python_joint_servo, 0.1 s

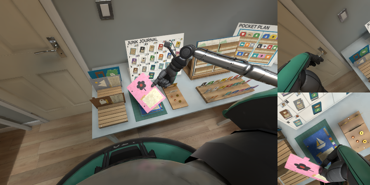R joints 41 69 -52 112 91 -72 103, 387 -181 153, -23 84 -50, 29 -43 -86, 0, tips 15 42 124, 17 54 126, 6 45 63, -10 42 56, -22 41 51. L joints 104 70 -57 115 86 -102 43, 406 274 507, 0 0 -100, -100 0 0, 96, tips 15 12 123, 21 -106 124, 4 -106 125, -13 -107 122, -28 -104 102. Torso joints 357. Base. Head -14 54. Camera 83 -18 577, 54 -14 -83, -25 -97 1
right.servo_j([0.720, 1.200, -0.916, 1.960, 1.588, -1.264, 1.793])
right.gripper.move(0.000)
right.move_thumb(0.015, 0.042, 0.124)
right.move_index(0.017, 0.054, 0.126)
right.move_middle(0.006, 0.045, 0.063)
right.move_ring(-0.010, 0.042, 0.056)
right.move_little(-0.022, 0.041, 0.051)
left.servo_j([1.812, 1.217, -1.002, 2.015, 1.505, -1.777, 0.749])
left.gripper.move(0.096)
left.move_thumb(0.015, 0.012, 0.123)
left.move_index(0.021, -0.106, 0.124)
left.move_middle(0.004, -0.106, 0.125)
left.move_ring(-0.013, -0.107, 0.122)
left.move_little(-0.028, -0.104, 0.102)
torso.move(0.357)
base.move(0.000, 0.000, 0.000)
head.move(-0.249, 0.947)

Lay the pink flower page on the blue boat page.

right.servo_j([0.652, 1.208, -0.915, 1.867, 1.682, -1.203, 1.759])
right.move_thumb(0.016, 0.051, 0.121)
right.move_index(0.018, 0.044, 0.122)
right.move_middle(0.006, 0.044, 0.063)
right.move_ring(-0.011, 0.043, 0.056)
right.move_little(-0.021, 0.041, 0.051)
